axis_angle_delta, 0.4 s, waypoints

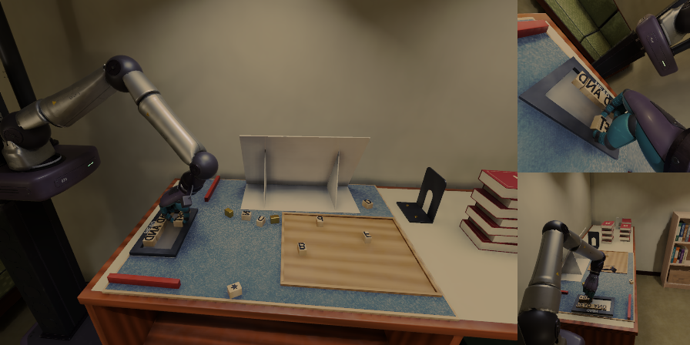R 500 -30 43, 0 22 -98, -100 -2 0, 17, tips 16 24 125, 15 66 126, 7 45 63, -10 43 56, -22 42 51. Base. Camera 825 -683 544, -9 89 -44, 100 10 -1

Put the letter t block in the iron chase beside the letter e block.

position: 0.1 -0.2 2.3; rotation: 0.00 0.03 1.00 2.0; gripper: 2.9; thumb: -0.1 -0.7 0.0; index: 0.0 1.1 0.0; middle: -0.1 -0.2 0.7; ring: 0.0 -0.2 0.4; little: 0.0 -0.2 0.4
base: 0.0 0.0 0.0
